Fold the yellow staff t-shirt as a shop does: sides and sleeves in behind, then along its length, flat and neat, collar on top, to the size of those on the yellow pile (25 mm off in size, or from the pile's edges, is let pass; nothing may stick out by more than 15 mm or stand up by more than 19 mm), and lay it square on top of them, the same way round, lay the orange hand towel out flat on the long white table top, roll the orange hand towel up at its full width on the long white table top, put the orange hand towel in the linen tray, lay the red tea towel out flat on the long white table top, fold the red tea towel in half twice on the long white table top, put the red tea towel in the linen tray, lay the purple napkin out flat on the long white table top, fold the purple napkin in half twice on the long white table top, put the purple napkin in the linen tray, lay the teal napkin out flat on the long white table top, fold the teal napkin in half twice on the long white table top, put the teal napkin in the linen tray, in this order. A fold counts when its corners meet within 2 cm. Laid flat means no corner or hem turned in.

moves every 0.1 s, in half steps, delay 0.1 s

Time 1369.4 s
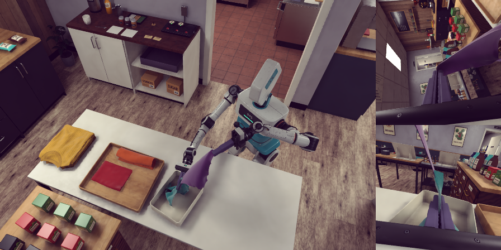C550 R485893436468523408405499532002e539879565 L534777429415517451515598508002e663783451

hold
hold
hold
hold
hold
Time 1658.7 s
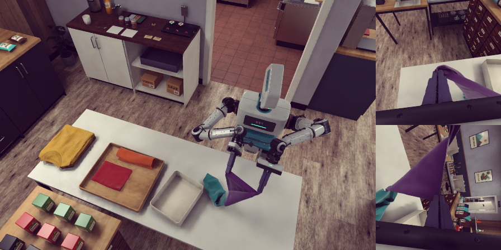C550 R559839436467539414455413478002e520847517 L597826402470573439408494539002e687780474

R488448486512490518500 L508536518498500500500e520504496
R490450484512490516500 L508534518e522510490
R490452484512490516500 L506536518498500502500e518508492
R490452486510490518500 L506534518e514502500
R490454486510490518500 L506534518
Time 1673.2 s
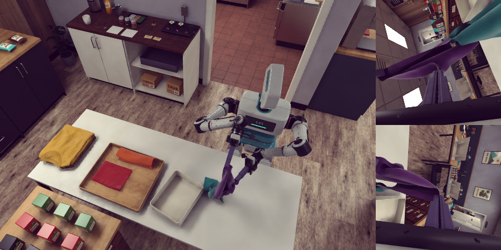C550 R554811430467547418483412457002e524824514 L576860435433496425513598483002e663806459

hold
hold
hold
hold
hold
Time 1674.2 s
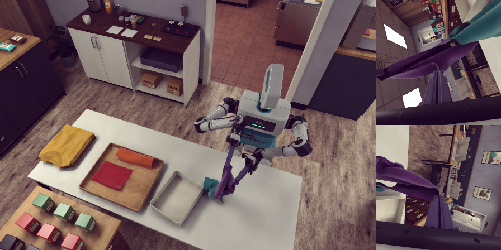C550 R554812429468547418483412457002e524825514 L578860433435499424514598486002e671806457

R506516496 L548488473514494496500e584502489
R502516496 L546488473514494496500e584504493
R502516496 L546486473514494496500e582502497
R504518496 L548488473514494496500
R506520494 L548488473514494496500
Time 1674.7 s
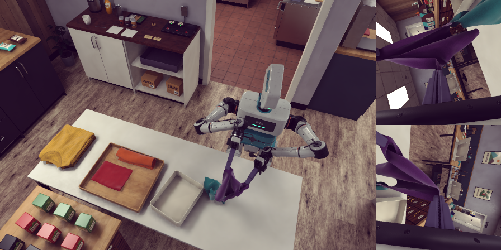C550 R555816428467547418483411457002e524827513 L592856426439512422519598501002e693806456

R508526492 L545488467514494498500
R514534490 L543486461514492498500
R518540488 L541486459516492498500e550478523
R518540488 L539486459516492496500e552490521
R516540488 L541486459514494496500e554506517
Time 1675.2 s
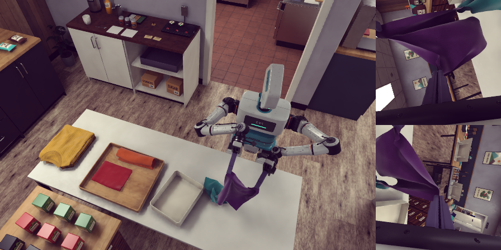C550 R559825425467546418483411457002e525832512 L604852416445525420521597515002e709802461

R516540488 L543486459514492498500
R516540488 L543486459514492498500
R516538488 L539488461514492496500
R516532488 L533490469512494498500e526502514
R514528490 L528496478508496498500e524514506
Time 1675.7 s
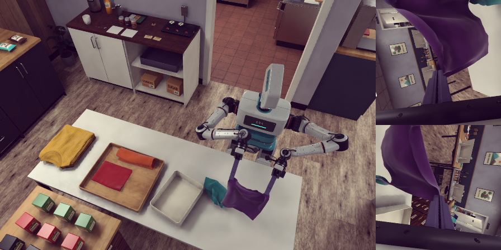C550 R563836422467547418483412457002e527838510 L615848406451537421523593529002e719802466

R514526492 L524498480506496498500e518512506
R516526492 L524498482506496498500e514502508
R516524492 L524496482508496498500
R514524492 L524496482508498498500
R514526492 L524498482506498498500
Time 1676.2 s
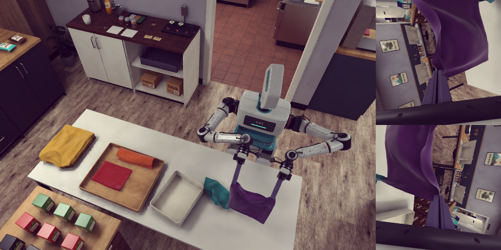C550 R567843419467547418483411457002e530841508 L621847400454543422523590537002e724803468

R514524492 L522498484506496498500
R508514496 L512498490e506506500
L504498496
R500500500
hold
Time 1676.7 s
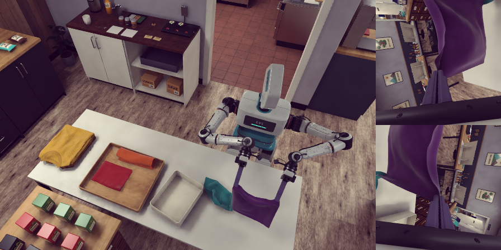C550 R569847418467547418483411457002e531843508 L625847397456546423523589540002e725804468

hold
hold
hold
hold
hold
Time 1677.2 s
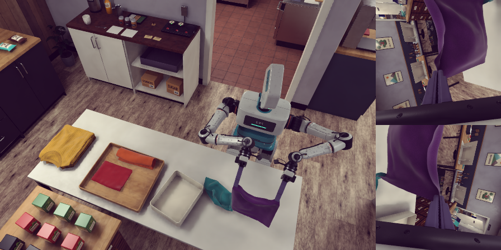C550 R569847418467547418483412457002e531843507 L625847397456546423523589540002e725804468

hold
hold
hold
hold
hold
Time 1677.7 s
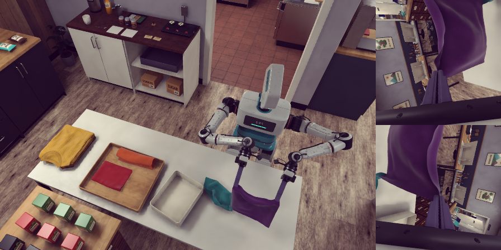C550 R569847418467547418483411457002e531843507 L625847397456546423524589540002e725804468

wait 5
R488474484496500502500 L490474484498500502500
R475450466494500502500 L479450466494498504500
R471440462492500502500 L475440460492498504500
R473440462490500504500 L475440460492498504500
R473440462490500504500 L475440462492498506500
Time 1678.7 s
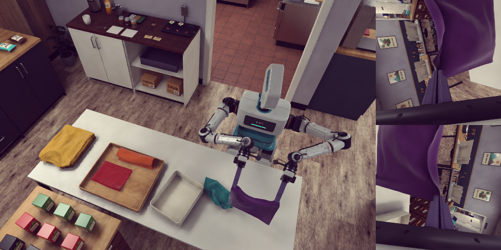C550 R564836411466542416484409461002e531837507 L621837390456542421521591536002e719801467

R473442462490500504500 L475442462490498506500e468480497
R473442462490498504500e502470500 L475442460490498504500
R471440462490498504500 L477440460492498504500
R471440462490500502500 L477440462492498504500
R473442462490500502500 L477442460490498504500
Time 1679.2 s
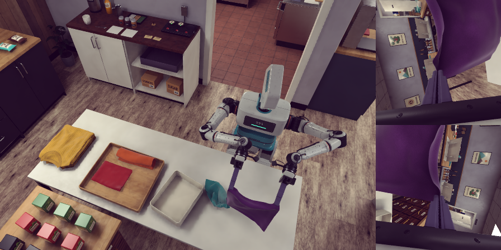C550 R556820401465534413488406468002e533830506 L614821380456534417516594530002e710796466

R469448461490500504500 L473448458490500506500
R465452459490500504500 L467456457490500506500e460490489
R465456457490500504500 L465458457490500504500e454490487
R463458459490500504500 L467456457492500504500e452498489
R463458459490500504500 L467460457492500504500e448504489
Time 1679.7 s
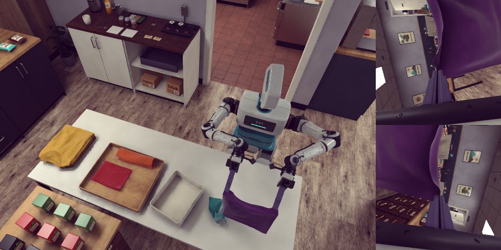C550 R547807389464526410491403476002e536824505 L605807368455526415512597522002e698794463

R465458457490500504500 L465458457490500504500e446504491
R465456457490500504500 L465456457490500506500
R467460461490498502500 L469460461492500506500
R480476476 L484476476
R494492492498500502500 L494490492
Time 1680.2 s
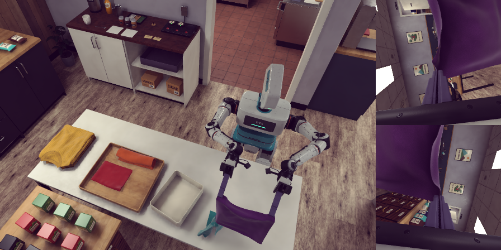C550 R538796378464518408493402484002e543819503 L596797357454518413508598516001e684796461

L502498498498498500500
hold
hold
hold
hold
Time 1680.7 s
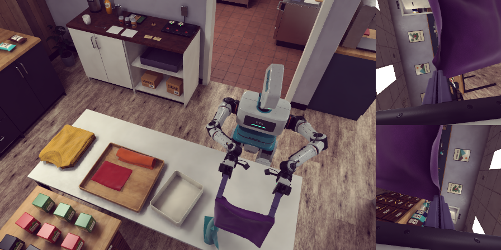C550 R538795378464517408494401484002e543819503 L596796356454517413508599515001e684796461

hold
hold
hold
hold
hold
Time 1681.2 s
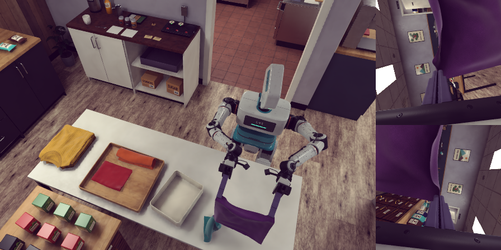C550 R538795378464517408494401484002e543819503 L596796356454517413508598515001e684796461

hold
hold
hold
hold
hold
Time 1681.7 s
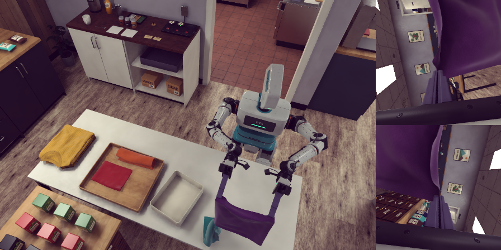C550 R538795378464517408494401484002e543819503 L596796356454517413508599515001e684796461

hold
hold
hold
hold
hold
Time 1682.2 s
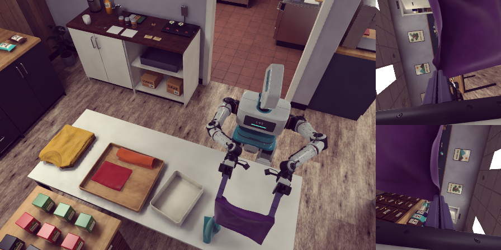C550 R538795378464517408494401484002e543819503 L596796356454517413508598515001e684796461

hold
hold
hold
hold
hold
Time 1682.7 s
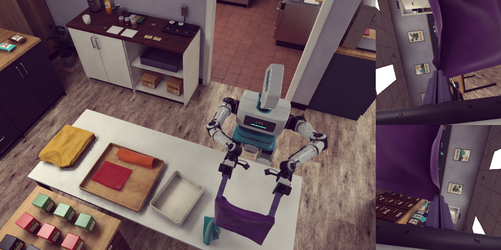C550 R538795378464517408494401484002e543819503 L596796356454517413508598515001e684796461

hold
hold
hold
hold
hold
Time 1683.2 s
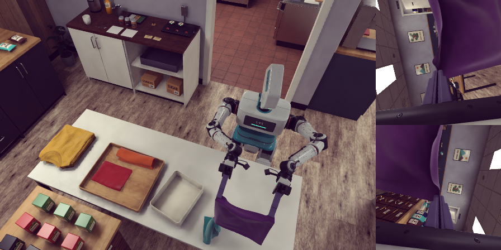C550 R538795378464517408494401484002e543819503 L596796356454517413508598515001e684796461

hold
hold
hold
hold
hold
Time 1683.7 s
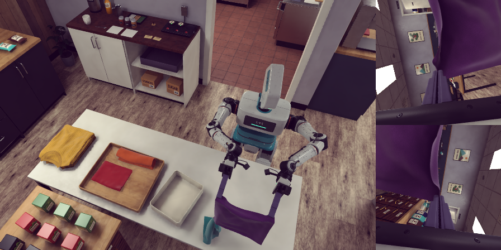C550 R538795378464517408494401484002e543819503 L596796356454517413508598515001e684796461

hold
R510526508502500498500 L512526508502500498500
R522552516506500496500 L524552514506500496500
R526564516508500496500 L530562515508500498500
R528564516510500498500 L528564516510500496500e540506499
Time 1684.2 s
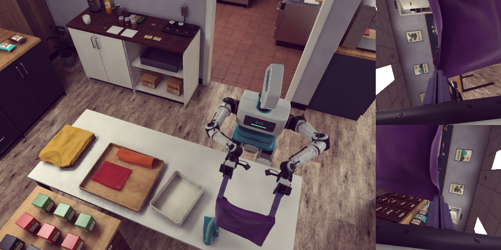C550 R541803380464520409492402481002e540824503 L600804358455520413510598518001e691797460

R526564518510500498500 L528564516510502496500e536506499
R524562518510500496500 L528562516508502496500e536508499
R524562518510500496500 L528562516508500496500
R526560516508500496500 L528562516510500496500
R526558514508500496500 L528558514510500496500
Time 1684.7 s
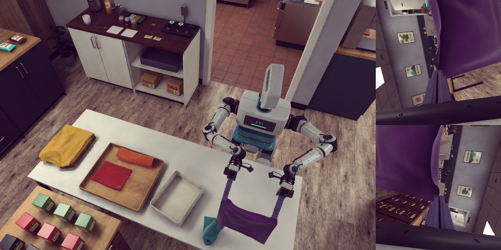C550 R548820385465529411490404473002e537832504 L608821363455528415513596525001e701800460

R524554512508500498500 L526552510508500496500
R524550510508500498500 L524548508508500496500
R524550508510500498500 L524548508508500496500
R524550510510500496500 L524550510508500496500
R526550510508500496500 L526550510508500496500e518508504
